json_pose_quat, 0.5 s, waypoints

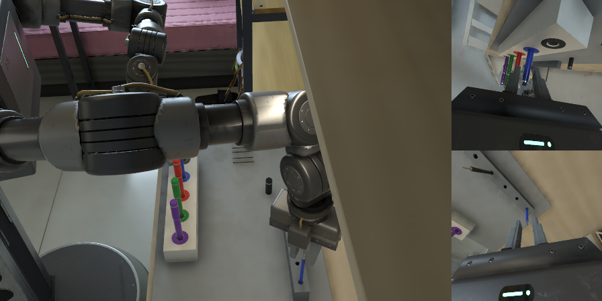R 593 -511 1038, 0 0 -100, 74 -67 0, 22. L 426 -183 1002, 20 -85 -49, 97 23 0, 26. Base. Camera 382 -942 1742, 14 70 -70, 97 -24 -4
{"right": {"position": [0.593, -0.511, 1.038], "rotation": [0.000, 0.914, 0.407, 0.000], "gripper": 0.022}, "left": {"position": [0.426, -0.183, 1.002], "rotation": [0.395, 0.536, 0.677, -0.313], "gripper": 0.026}, "base": [0.000, 0.000, 0.000]}

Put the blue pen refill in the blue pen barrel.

{"right": {"position": [0.593, -0.511, 1.028], "rotation": [0.000, 0.913, 0.408, 0.001], "gripper": 0.000}, "left": {"position": [0.426, -0.184, 1.002], "rotation": [0.396, 0.534, 0.676, -0.317]}}
